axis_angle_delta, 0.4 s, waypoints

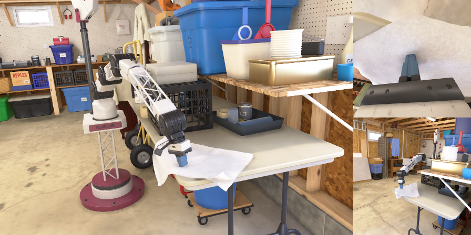R 302 -1218 758, 17 -8 -98, -46 87 -15, 0. Camera -3 -2274 1270, 25 93 -27, 96 -28 -6

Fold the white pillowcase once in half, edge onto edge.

position: -1.2 0.1 0.2; rotation: 0.84 0.43 -0.32 3.9
